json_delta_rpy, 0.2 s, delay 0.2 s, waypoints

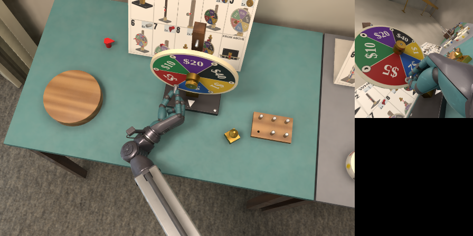R 841 162 126, 97 -23 6, -24 -94 26, 0, tips 15 40 121, 24 59 122, 7 50 122, -8 29 64, -17 31 57. Base. Camera 422 194 1131, 32 -3 -95, -11 -99 0

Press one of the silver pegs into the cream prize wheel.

{"arm": {"position": {"x": 7.4, "y": -3.1, "z": -0.6}, "rotation": {"roll": -0.4, "pitch": -0.5, "yaw": 0.0}, "thumb": {"thumb_x": 3.0, "thumb_y": 16.6, "thumb_z": -6.5}, "index": {"index_x": -1.9, "index_y": -12.1, "index_z": -3.9}, "middle": {"middle_x": -1.2, "middle_y": -4.4, "middle_z": -2.1}, "ring": {"ring_x": -0.3, "ring_y": -0.7, "ring_z": 0.3}, "little": {"little_x": 0.7, "little_y": 0.2, "little_z": 1.2}}, "base": {"forward": 0.0, "left": -0.5, "turn_left": 0.0}}
